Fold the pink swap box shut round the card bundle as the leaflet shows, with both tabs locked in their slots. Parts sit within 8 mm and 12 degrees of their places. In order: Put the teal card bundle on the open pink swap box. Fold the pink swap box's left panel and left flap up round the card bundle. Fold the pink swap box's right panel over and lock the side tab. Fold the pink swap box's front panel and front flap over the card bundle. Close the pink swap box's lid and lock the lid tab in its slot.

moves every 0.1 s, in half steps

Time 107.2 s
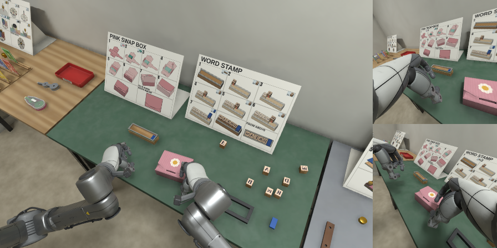C553 R481701338461592511498487599014t516529622i518573624m507547580r489543571e542691236 L435699361533589530530521407013t516470623i518428623m507453580r489457571e355707304

R524470453511502498500
R509488480
hold
hold
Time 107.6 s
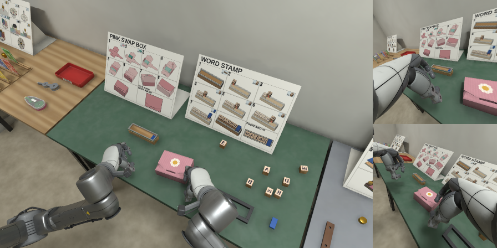C553 R485697333462591516499483598015t516529622i518573624m507547580r489543571e545690228 L435699362533589530530521407013t516470623i518428623m507453580r489457571e355707304

hold
hold
hold
hold
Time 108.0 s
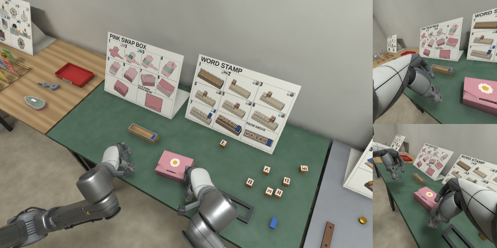C553 R485697333462591515499483598015t516529622i518573624m507547580r489543571e545690228 L436699361533589530530521407013t516470623i518428623m507453580r489457571e355707304

L497500499
hold
hold
hold
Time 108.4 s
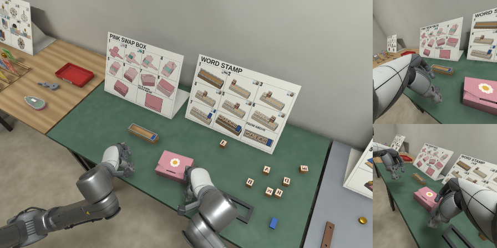C553 R485697333462591515499483598015t516529622i518573624m507547580r489543571e545690228 L435699362533589530530521407013t516470623i518428623m507453580r489457571e355707304

done
